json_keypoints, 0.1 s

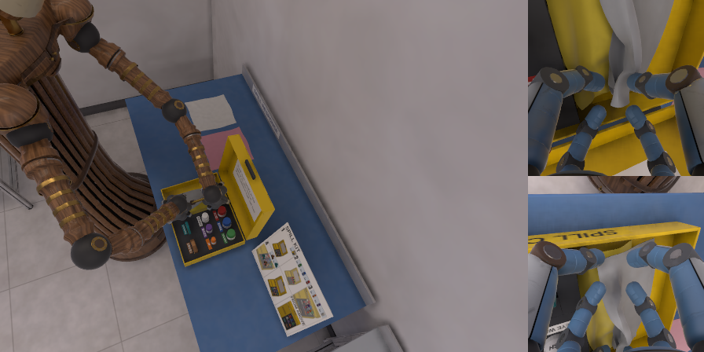R 478 -212 886, -20 31 -93, 32 92 24, 45, tips 0 -32 179, 31 0 179, 0 33 179, -32 0 179. L 663 -111 881, -2 41 -91, -94 30 16, 44, tips 0 32 179, 32 0 179, 0 -32 179, -32 0 179. Base. Camera 793 -830 2392, 6 50 -86, 99 7 11
{"right": {"points": [502.4, -249.1, 997.9, 467.7, -241.5, 878.7, 488.6, -181.6, 894.3], "thumb": [0.0, -32.3, 178.9], "index": [31.5, -0.2, 178.7], "middle": [0.0, 32.6, 178.9], "ring": [-32.5, -0.2, 179.0]}, "left": {"points": [665.6, -160.4, 990.2, 633.2, -101.2, 885.9, 693.6, -120.5, 875.9], "thumb": [0.0, 31.8, 178.7], "index": [31.7, 0.0, 179.0], "middle": [0.2, -32.0, 179.0], "ring": [-31.7, 0.2, 179.0]}, "base": [0.0, 0.0, 0.000]}

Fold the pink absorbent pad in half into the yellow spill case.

{"right": {"points": [503.8, -252.1, 1014.0, 469.1, -244.7, 894.8, 490.1, -184.6, 910.4], "thumb": [0.0, -32.5, 179.5], "index": [33.0, 0.0, 179.1], "middle": [0.3, 32.5, 178.7], "ring": [-32.9, -0.2, 179.0]}, "left": {"points": [666.5, -163.2, 1006.2, 634.7, -104.5, 901.4, 695.8, -124.0, 892.0], "thumb": [0.0, 31.9, 178.7], "index": [31.6, -0.4, 178.3], "middle": [-0.2, -31.7, 178.9], "ring": [-32.0, 0.3, 178.9]}, "base": [-0.1, 0.0, 0.000]}
